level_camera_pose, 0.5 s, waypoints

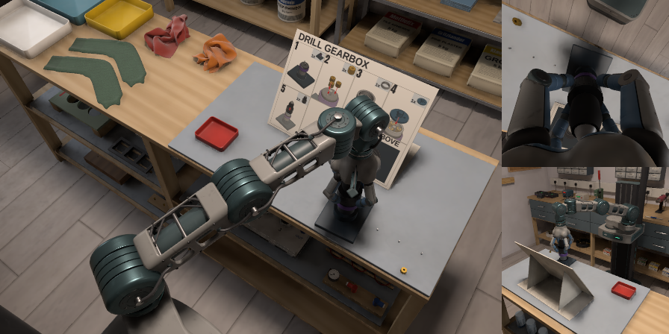R 188 931 612, 0 100 0, -52 0 85, 60, tips 0 -39 157, 39 0 157, 0 39 157, -39 0 157. Camera 1063, -5 80 60, 100 6 0
R547733403500600500448500585060t500500500i500500500m500500500r500500500

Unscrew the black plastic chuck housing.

R547733403500600500454500589066t500496501i503500500m500503500r496500500
